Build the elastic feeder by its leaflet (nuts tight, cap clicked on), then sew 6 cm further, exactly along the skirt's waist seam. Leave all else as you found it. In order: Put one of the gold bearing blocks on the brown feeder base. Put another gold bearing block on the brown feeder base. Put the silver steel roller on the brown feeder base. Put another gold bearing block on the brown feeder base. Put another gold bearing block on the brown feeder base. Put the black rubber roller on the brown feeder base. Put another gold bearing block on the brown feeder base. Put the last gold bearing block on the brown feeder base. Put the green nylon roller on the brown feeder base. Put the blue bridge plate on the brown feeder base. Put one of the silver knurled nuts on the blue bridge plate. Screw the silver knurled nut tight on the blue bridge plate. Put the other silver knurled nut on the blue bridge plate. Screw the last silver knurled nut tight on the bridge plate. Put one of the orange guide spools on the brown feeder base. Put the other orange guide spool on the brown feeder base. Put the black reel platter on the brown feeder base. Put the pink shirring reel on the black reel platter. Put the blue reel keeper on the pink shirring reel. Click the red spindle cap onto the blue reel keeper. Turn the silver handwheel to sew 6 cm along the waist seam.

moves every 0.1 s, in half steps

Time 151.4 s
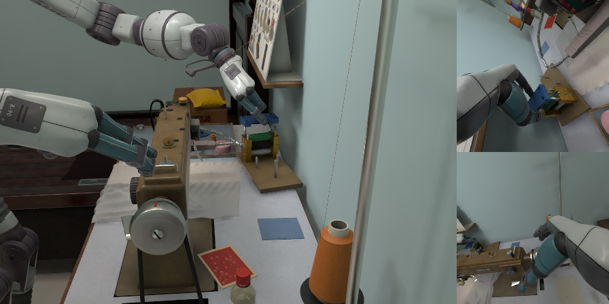C524 R454558385514571569598500480119t521486652i530630654m506630655e329581382 L521598532554583513475501597025t521475653i523414655m509444579e399547622

L506506498497504499500
Lt501487498i501513497
Lt501492499i501508498
L500500500t501494499i501507499
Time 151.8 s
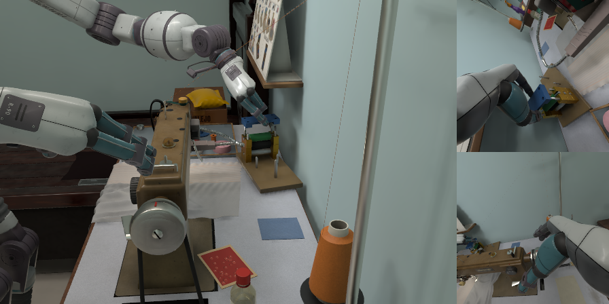C524 R454557385514571569598500480119t521486652i530630654m506630655e329581382 L521599532555583512476502597026t521475653i523414655m509444579e399547621

Li501507499
Lt501491499i501509499
L500502500t501490499i501510498
Lt501491499i501509498
Lt501493499i501507498
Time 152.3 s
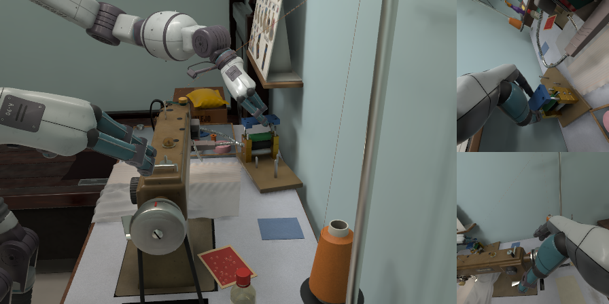C524 R454557385514571569598500480119t521486652i530630654m506630655e329581382 L521599532555583512476502597026t522476653i523414655m509444579e399547621

Lt500493499
hold
L499502498501500502500t500490499i501509499
L499504498501500504500t500489498i501511498
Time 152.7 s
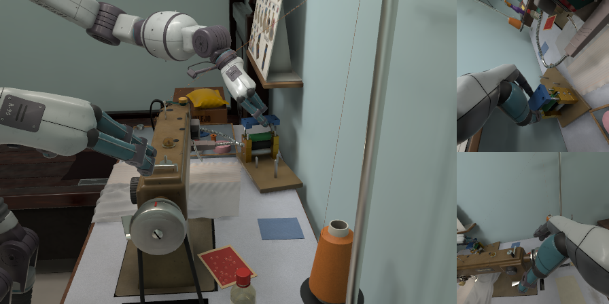C524 R454557385514571569598500480119t521486652i530630654m506630655e329581382 L521599532554583512476502597026t521475653i523414655m509444579e400547621

L501508496502500506500t501487498i502512498
L501510496t501489498i502511498
L499512496t501494499i501507499
L497512499
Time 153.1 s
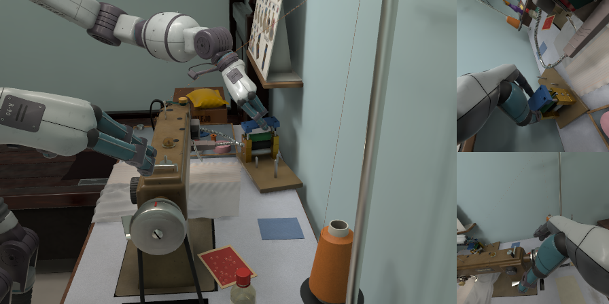C524 R454557385514571569598500480119t521486652i530630654m506630655e329581382 L521601531552584513476500597026t521476653i523414655m509444579e401547620

L497512499t501493499
L500510500t501491499
L500512500t501490499i501509498
L500500500t502488498i502511497
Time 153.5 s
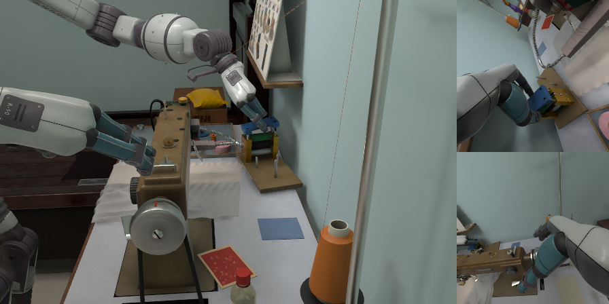C524 R454557385514571569598500480119t521486652i530630654m506630655e329581382 L520602531552584513476500597026t520476653i522414655m509444579e400548620

hold
hold
Lt502488498i501511498
hold
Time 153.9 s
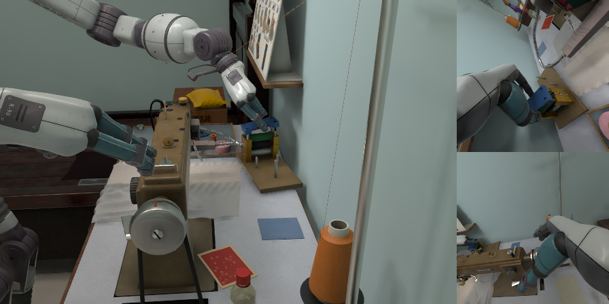C524 R454558385514571569598500480119t521486652i530630654m506630655e329581382 L520602531552584513476500597026t521475653i523414654m509444579e400548620

hold
L503496501497498503500t502487498i502513498
L503492501496496508500t502485498i502514497
L503490501496494508500t502484497i502515496
